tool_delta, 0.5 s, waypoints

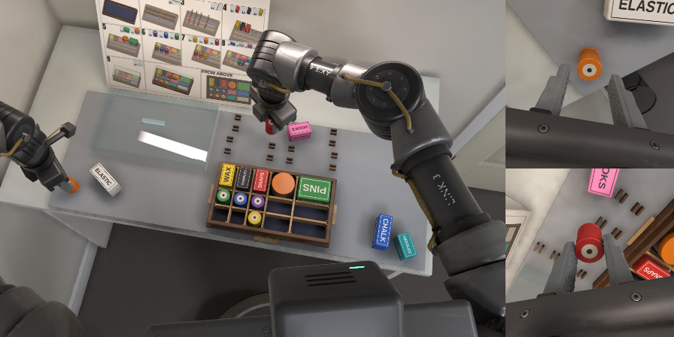R 33 1003 498, 0 100 0, 61 0 -79, 30. L -461 1033 370, 0 100 0, 58 0 -82, 44. Base. Camera 1113, -1 93 36, 100 1 0

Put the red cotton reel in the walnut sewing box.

R328569495499500434496 L500500500 B500500500
